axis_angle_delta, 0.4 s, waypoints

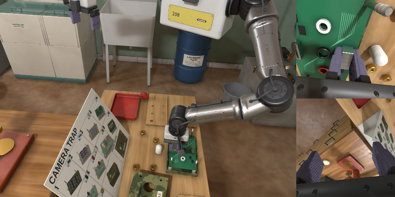R 409 -300 472, 0 0 -100, 0 100 0, 94. L 422 157 48, -1 0 -100, 44 -90 0, 17. Base. Camera 1013 372 803, -67 -40 -63, -55 84 4

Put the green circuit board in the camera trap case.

left position: 0.0 0.0 0.0; rotation: 0.65 -0.76 0.01 0.5; gripper: 3.2
base: 0.0 0.0 0.0
